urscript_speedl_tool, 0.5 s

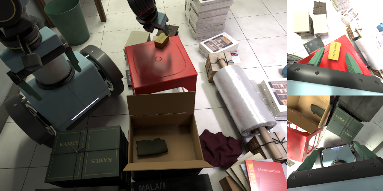R -259 326 288, 0 100 0, -69 0 -72, 110. L 18 473 666, 28 86 43, 84 0 -54, 63. Camera 979, -9 82 57, 99 11 0

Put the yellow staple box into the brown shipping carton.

speedl(in_tool([0.000, 0.000, 0.000, 0.00, 0.00, 0.00]), a=5) # right
rq_move(0) # right
speedl(in_tool([-0.016, 0.001, 0.032, 0.00, 0.00, 0.00]), a=5) # left
rq_move(101) # left
